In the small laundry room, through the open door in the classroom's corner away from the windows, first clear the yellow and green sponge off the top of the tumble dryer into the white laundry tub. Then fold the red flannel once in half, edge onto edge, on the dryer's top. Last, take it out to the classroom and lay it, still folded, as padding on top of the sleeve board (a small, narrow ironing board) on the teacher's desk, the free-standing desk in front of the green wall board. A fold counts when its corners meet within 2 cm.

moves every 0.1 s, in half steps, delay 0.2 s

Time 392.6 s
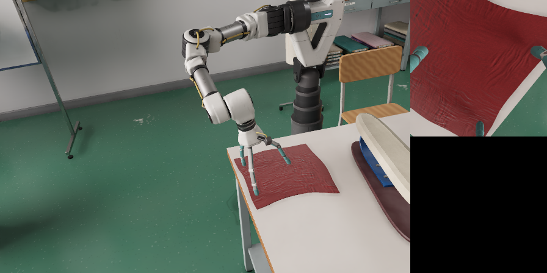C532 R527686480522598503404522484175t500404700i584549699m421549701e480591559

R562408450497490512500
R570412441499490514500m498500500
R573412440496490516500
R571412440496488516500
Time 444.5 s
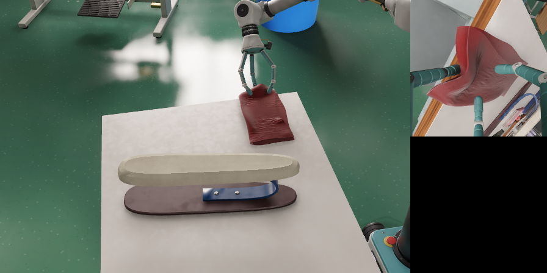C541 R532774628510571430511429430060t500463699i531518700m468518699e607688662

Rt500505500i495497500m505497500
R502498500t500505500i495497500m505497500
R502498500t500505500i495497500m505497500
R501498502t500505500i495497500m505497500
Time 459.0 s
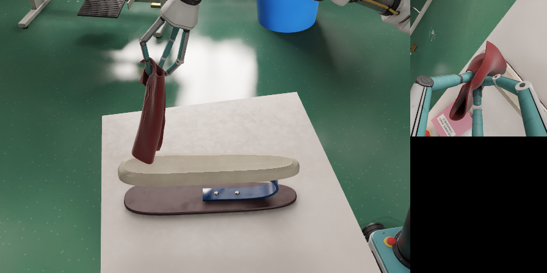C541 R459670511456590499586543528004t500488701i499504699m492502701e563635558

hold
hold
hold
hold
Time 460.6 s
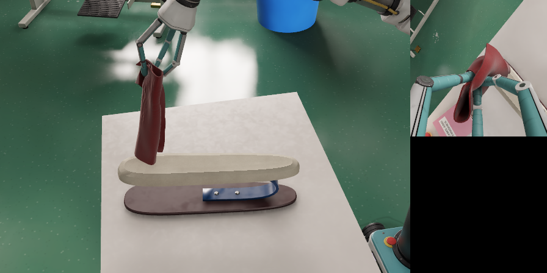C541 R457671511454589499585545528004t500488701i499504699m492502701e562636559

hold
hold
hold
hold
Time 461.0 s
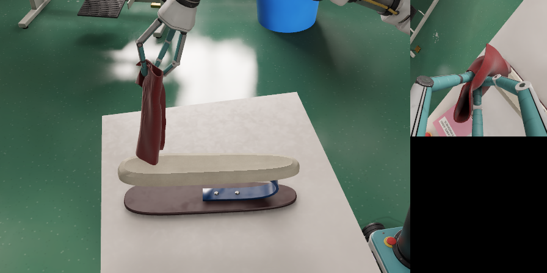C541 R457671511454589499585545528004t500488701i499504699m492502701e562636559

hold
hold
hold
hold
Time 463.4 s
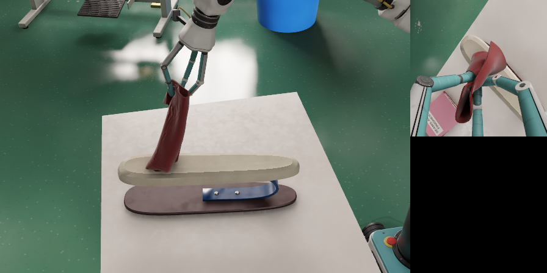C541 R473688513465594499590534525004t500489700i499505699m492502701e561635576

hold
hold
hold
hold
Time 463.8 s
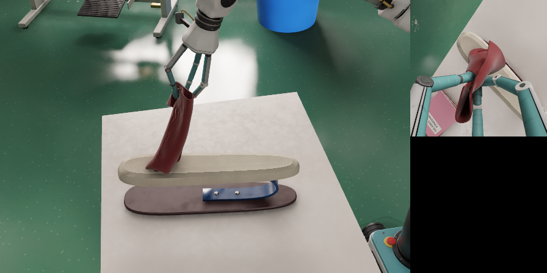C541 R474689513466594499591533525004t500489700i499505699m492502701e561635577

R502496499
R500496498
hold
hold
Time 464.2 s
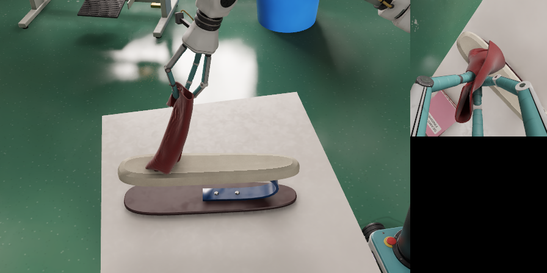C541 R474689513466594499591533525004t500489700i499505699m492502701e561635576

hold
R507498497
R516506494500502502500
R529516490500504502500e506492518
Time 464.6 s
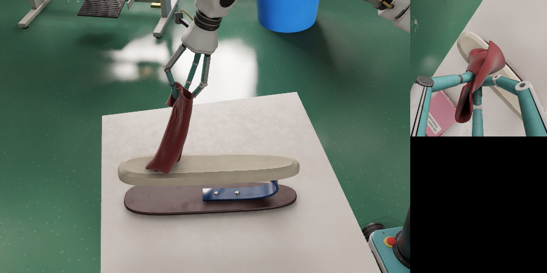C541 R474689513466594499591533525004t500489700i499505699m492502701e561635576

R541524485497506503500
R549530483497508503500
R554532482497510505500
R553536484497510505500
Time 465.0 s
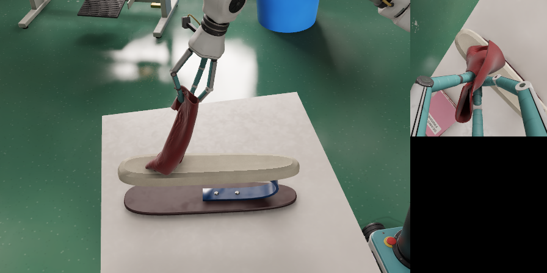C541 R478692511465594499591535522004t500489700i499505699m492502701e562634579

R554536488494510507500
R553538492494510507500
R553538494494510507500
R550538496495510505500
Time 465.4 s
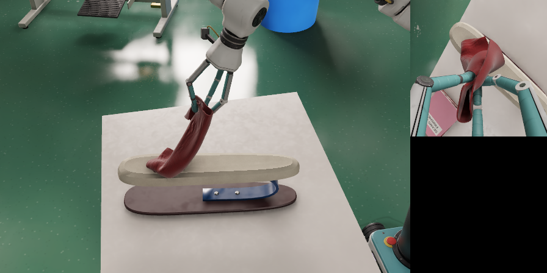C541 R487698509461592499591539516004t500488700i499505699m492502701e564632584

R547534495497510505500
R540530497497508503500
R528518496
hold
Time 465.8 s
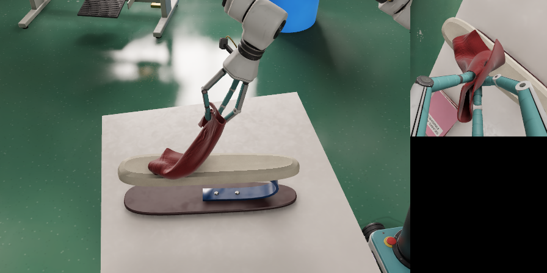C541 R494705508457590499590543509004t500488700i499505699m492502701e565630588

hold
hold
hold
R504478499501500496500
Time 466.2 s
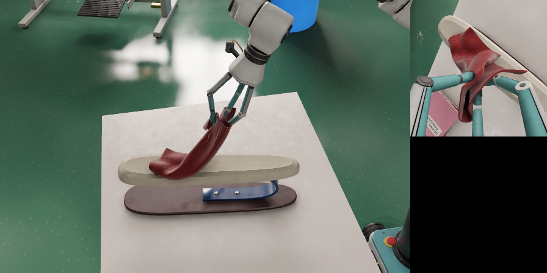C541 R497707508457590499590543508004t500488701i499505699m492502701e565630589

R506456499500500492500
R508424502499500485500
R510404502501500480500
R518392502502492474500
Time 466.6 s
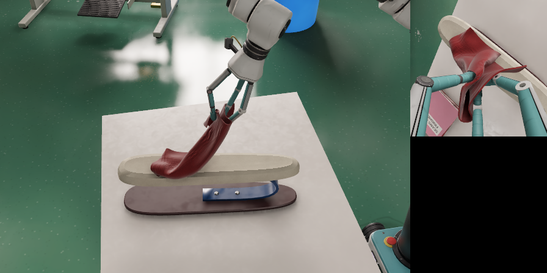C541 R497703508460592499591540508004t500488700i499505699m492502701e566630589

R528390503505484472500
R538398503506472475500
R549410503509464478500
R553424500509458480500e510484482
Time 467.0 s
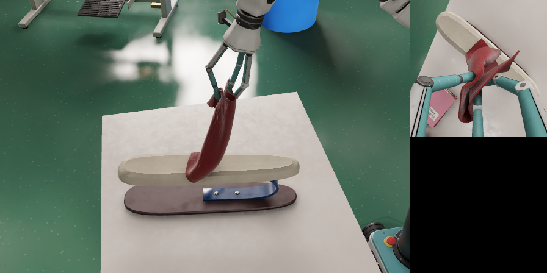C541 R501686509474596499596526513003t500489700i499505699m492503701e567627586

R556434499510456484500
R555444501510454486500
R555454501509452488500
R553464500507452489500
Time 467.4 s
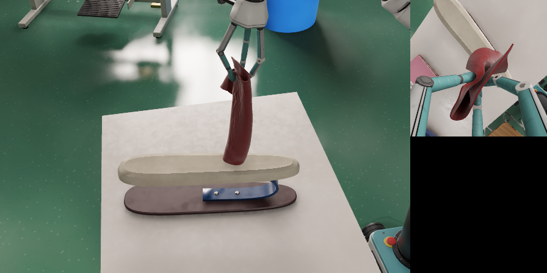C541 R510673509485599499592514537004t500489700i499505699m492502701e569624583

R551474500506452491500
R551484502505452495500
R549488499505450497500
R549494501505450497500
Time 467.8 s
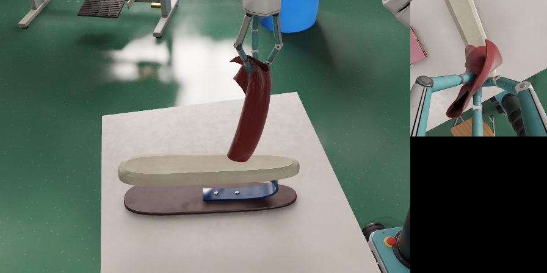C541 R519668510491600499578507562004t500489700i498505699m491502701e570622583

R549494499503450497500
R549496499503450497500
R549496499503450497500e504500519
R549496501505452497500
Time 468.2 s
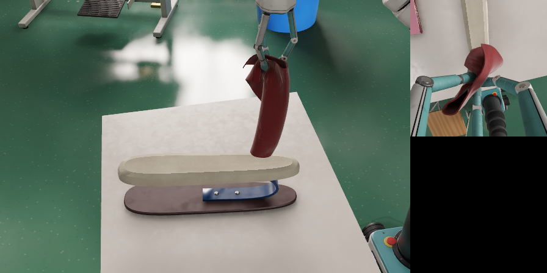C541 R527667510493600499556505583004t500489700i498505699m491502701e570622586

R549496499505452497500
R549496499504452499500
R548498499502450499500
R547500501502450499500
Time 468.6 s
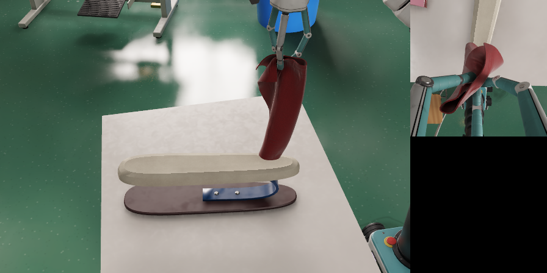C541 R535666510495600500530502595005t500489700i497505699m490502701e571622589

R543502500502452499500
R532502497502466499500
hold
R509498498i493489495
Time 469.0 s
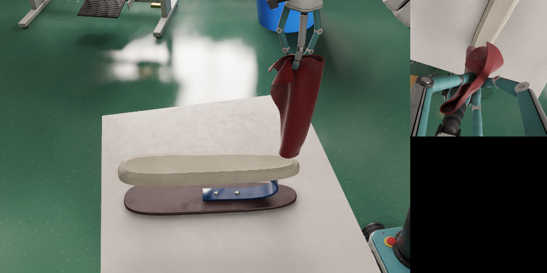C541 R543667511495600500502500600005t500489700i497505699m490501701e571623591

hold
hold
hold
R517500498500484500500
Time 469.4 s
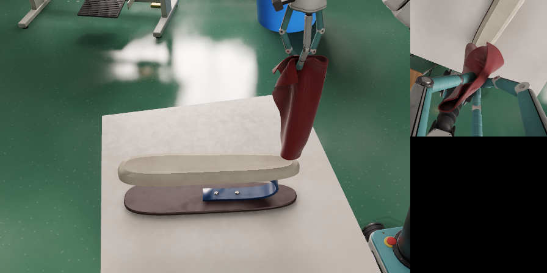C541 R544667511495600500497500600005t500490700i497505699m490501701e571623592

R532502497502468500500
R542504498502454500500e503500515
R546504499504450501500e513488515
R545504500502450500500e514488518
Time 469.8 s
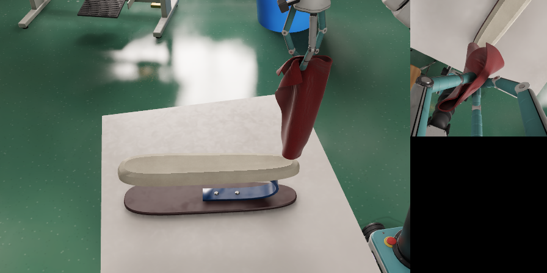C541 R547668511495600500486499599005t500490700i496505699m490501701e571623592

R545506500502450500500
R543506500502452499500
R544506498502450499500
R544510498502450499500
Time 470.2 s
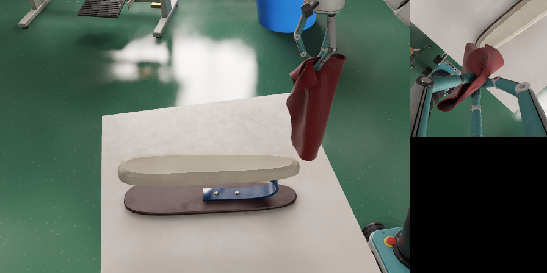C541 R554669511495600500458498591005t500490700i496505698m490501701e573622594

R542514498502450499500
R539520499502452499500
R535526498502452499500e489518510
R533534498502450499500
